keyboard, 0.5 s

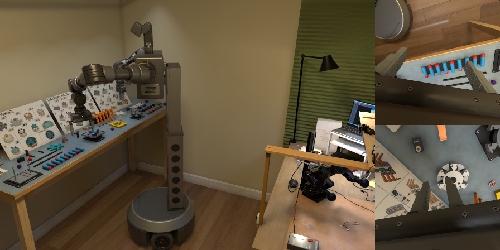R -584 765 2614, 2 100 1, 61 0 -79, 30. L -621 697 1677, 0 100 0, -79 0 -61, 110. Base. Camera 900, 0 36 93, 100 0 0

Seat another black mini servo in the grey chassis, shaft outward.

R> d30 f60 w61 e3 j1
